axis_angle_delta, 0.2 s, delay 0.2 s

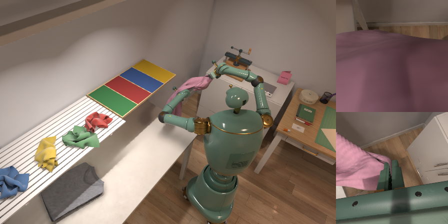R 591 40 1150, 62 12 -77, 49 -83 26, 3. L 611 309 875, 48 21 -85, 48 -88 6, 33. Base. Camera -927 742 2302, 69 -17 -70, -16 -98 8

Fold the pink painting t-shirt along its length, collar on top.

right position: -0.3 -0.1 -0.2; rotation: -0.55 0.35 -0.76 0.8; gripper: 0.4
left position: 0.3 -0.2 -0.1; rotation: -0.98 -0.21 0.03 0.5
base: 0.0 0.0 0.0
